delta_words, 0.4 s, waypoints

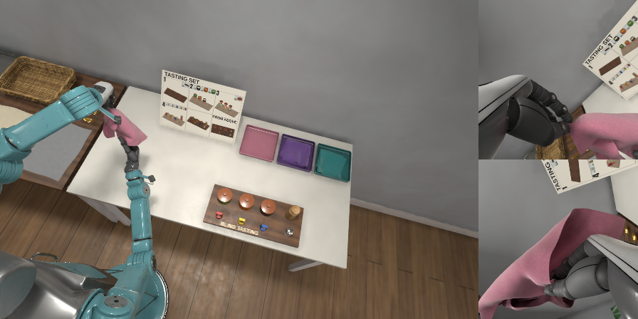R -365 906 533, -36 -87 34, -4 37 93, 0, tips 16 41 126, 22 50 125, 8 48 126. L -371 738 558, -25 96 14, -8 13 -99, 0, tips 15 -44 123, 26 -52 125, 3 -53 124. Base. Camera 2051, 9 89 46, 100 -10 0

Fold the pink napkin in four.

R right 0 tipright 1 open 1t502532486i497481491m497489494 Lt503481491i494514493m501504497 B501500500
